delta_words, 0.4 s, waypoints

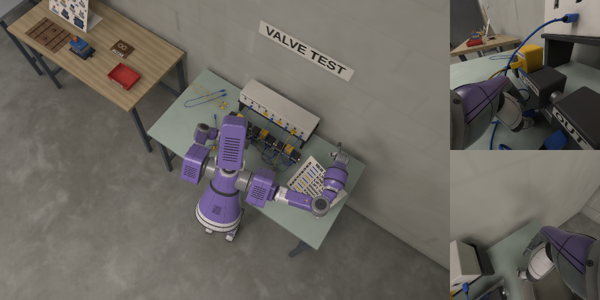R 682 1873 815, -40 79 47, 90 42 7, 14, tips 15 27 124, 15 68 125, 7 43 74, -10 40 66. L 173 2180 1094, 31 90 30, 69 0 -72, 14, tips 15 -26 124, 15 -67 125, 6 -43 74, -10 -40 66. Base. Camera 2198, 2 91 41, 100 -2 0

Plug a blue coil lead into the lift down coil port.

R away 1 tipaway 0 open 1t500500500i500500500m500500500r500500499 L right 1 down 4 away 1 tipaway 0 close 5t500495499i501504499m500500499r500500499 B500500500
